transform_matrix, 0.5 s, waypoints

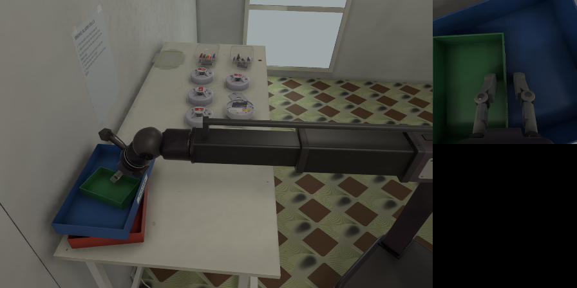R 764 -720 64, 28 -55 -78, -89 -46 0, 22. Camera 938 -102 682, -49 -58 -66, -77 64 0
matrix: 0.359 -0.889 0.284 0.764 -0.695 -0.457 -0.555 -0.720 0.623 0.002 -0.782 0.064; gripper: 0.022

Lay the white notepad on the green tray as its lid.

matrix: 0.261 -0.905 0.336 0.715 -0.545 -0.425 -0.722 -0.714 0.796 0.006 -0.605 0.098; gripper: 0.040
